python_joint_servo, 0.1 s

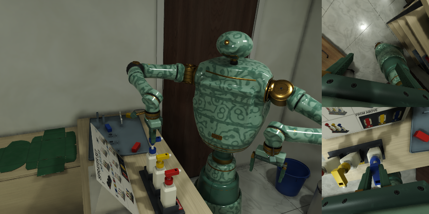R joints 106 44 -107 108 124 -96 126, 446 -204 1073, 0 0 -100, -58 -81 0, 19. L joints 46 74 -61 143 103 -108 101, 269 282 991, 0 0 -100, 0 -100 0, 110. Torso joints 409. Base. Camera 1215 376 1694, -74 -52 -42, -58 82 1
right.servo_j([1.847, 0.772, -1.860, 1.877, 2.171, -1.667, 2.200])
right.gripper.move(0.019)
left.servo_j([0.796, 1.293, -1.066, 2.504, 1.794, -1.884, 1.760])
left.gripper.move(0.110)
torso.move(0.409)
base.move(0.000, 0.000, 0.000)

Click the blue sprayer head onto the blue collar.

right.servo_j([1.831, 0.768, -1.861, 1.874, 2.153, -1.655, 2.189])
right.gripper.move(0.000)
